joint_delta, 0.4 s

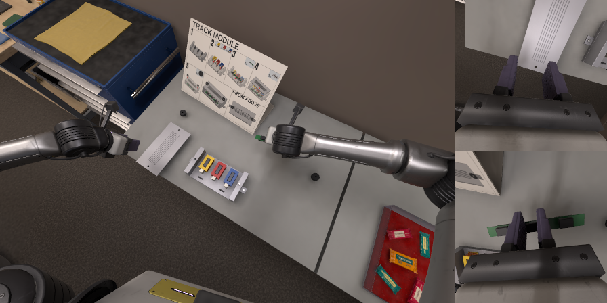R joints 84 29 -109 110 -133 72 95, 525 -92 140, 48 -2 -88, -4 -100 0, 19. L joints 61 90 -86 133 -124 55 44, 369 397 164, 38 -6 -92, -16 -99 0, 41. Torso joints 438. Base. Head 14 69. Camera 214 14 712, 35 9 -93, 25 -97 0

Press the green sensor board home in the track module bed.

R544504467564534345227491 L498499499499497498501500 T502 B500500500
